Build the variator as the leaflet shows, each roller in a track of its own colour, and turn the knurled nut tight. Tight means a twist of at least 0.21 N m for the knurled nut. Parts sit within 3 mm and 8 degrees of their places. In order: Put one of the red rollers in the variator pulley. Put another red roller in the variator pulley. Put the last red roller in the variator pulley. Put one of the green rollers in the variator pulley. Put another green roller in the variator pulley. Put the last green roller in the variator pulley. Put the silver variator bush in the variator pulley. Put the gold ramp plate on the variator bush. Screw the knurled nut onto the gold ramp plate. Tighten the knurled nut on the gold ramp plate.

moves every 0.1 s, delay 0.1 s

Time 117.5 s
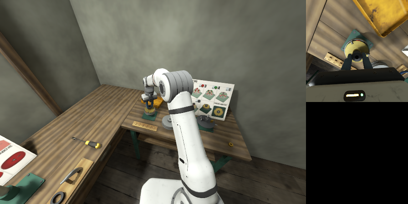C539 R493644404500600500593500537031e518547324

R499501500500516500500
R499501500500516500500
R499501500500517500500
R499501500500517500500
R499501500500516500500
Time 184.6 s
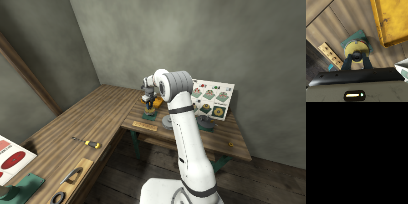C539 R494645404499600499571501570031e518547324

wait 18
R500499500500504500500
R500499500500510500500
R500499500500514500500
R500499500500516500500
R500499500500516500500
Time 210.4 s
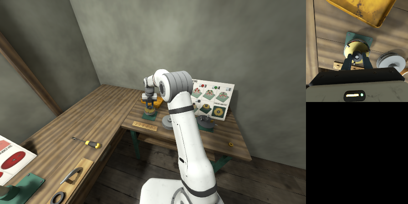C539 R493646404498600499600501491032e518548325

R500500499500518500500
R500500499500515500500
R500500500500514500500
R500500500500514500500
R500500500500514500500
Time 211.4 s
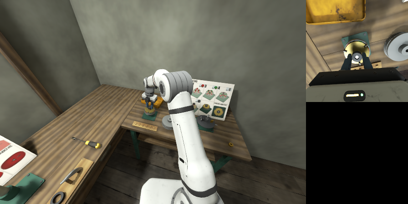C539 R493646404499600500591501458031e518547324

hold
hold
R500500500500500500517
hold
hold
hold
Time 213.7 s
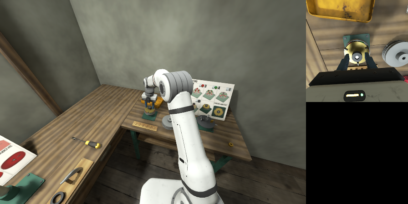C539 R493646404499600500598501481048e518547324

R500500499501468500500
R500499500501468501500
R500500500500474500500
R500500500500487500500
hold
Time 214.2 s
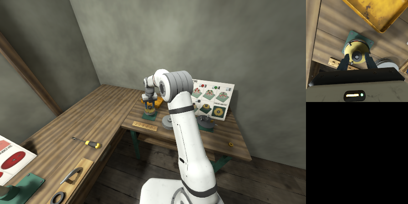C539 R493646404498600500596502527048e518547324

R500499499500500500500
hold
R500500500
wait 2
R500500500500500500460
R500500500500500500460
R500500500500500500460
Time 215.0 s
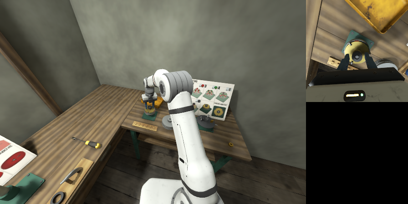C539 R493646404498600500596502527038e518547324

R500499500500500500462
hold
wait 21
R500499500500503500500
R500499500500507500500
R500499500500511500500
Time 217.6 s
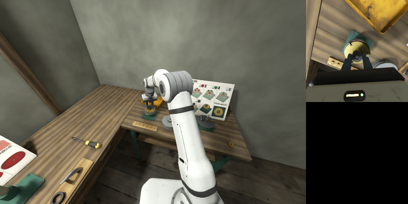C539 R493646404499600500597501525031e518547324

R500499500500510500500
R500499500500508500500
R500499500500506500500
R500499500500505500500
R500499499500505500500
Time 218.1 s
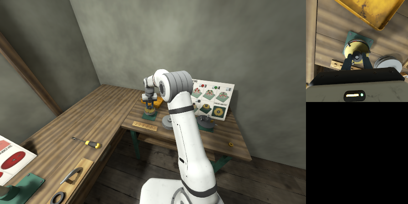C539 R493646404499600500599501512031e518547324

R500499499500505500500
R500499499500505500500
R500499500500505501500
R500499500500505501500
R500500500500504500500
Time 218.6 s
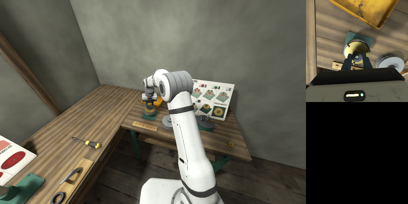C539 R493646404499600500600501505031e518547324

R500500500500504500500
R500500499499505500500
R500500499499505500500
R500500500500504500500
R500500500500504500500
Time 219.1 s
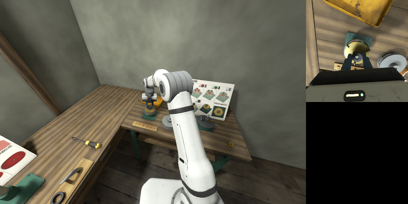C539 R493646404499600500600501498031e518547324

R500500500500505500500
R500500500500505501500
R500500499500504501500
R500500499500506500500
R500500500500509500500
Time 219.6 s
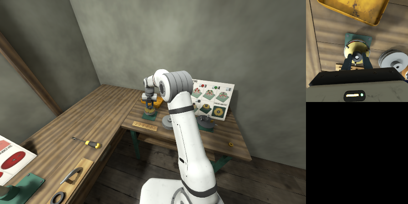C539 R493646404499600500600501492031e518547324

R500500500500512500500
R500500500500511500500
R500500500500508500500
R500500500500498500500
hold
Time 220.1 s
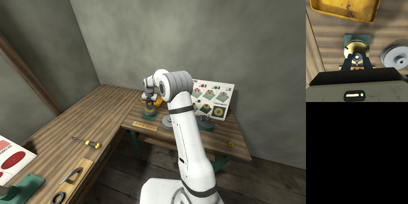C539 R493646404499600500597501478031e518547324

hold
hold
hold
R500500500500499500517
hold
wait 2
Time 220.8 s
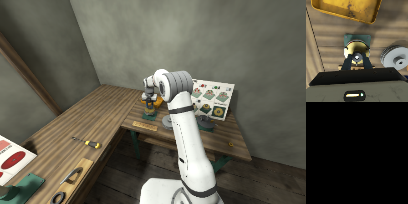C539 R493646404499600500598501481039e518547324

hold
hold
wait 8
R500495499
R500490499
R499482499
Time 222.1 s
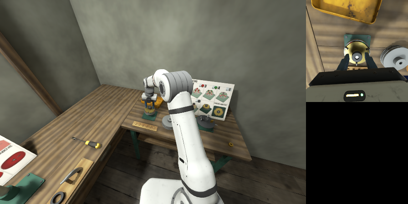C539 R493645404499600500598501482048e518547323

R499475500500500500522
R501467498
R506464493
R513466485
R518470477
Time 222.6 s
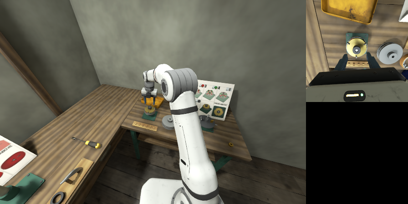C539 R494630402499600500598501482067e521540317

R521474473
R522477472
R519482474
R515486478
R511491485
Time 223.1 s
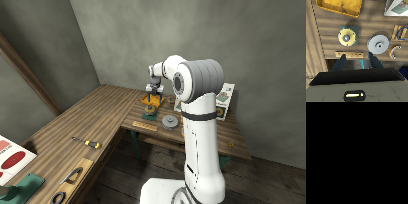C539 R504618389499600501598501482070e527530302

R508494491
hold
hold
hold
hold
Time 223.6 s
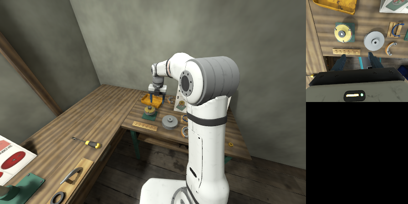C539 R507616386499600500598501482070e528529300

R500499500
hold
hold
hold
hold
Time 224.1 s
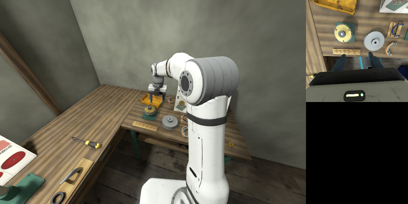C539 R507616386499600500598501482070e528529300

hold
hold
hold
hold
hold
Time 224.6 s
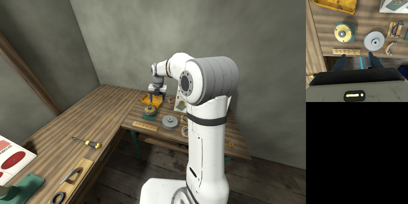C539 R507616386499600500598501482070e528529300

done
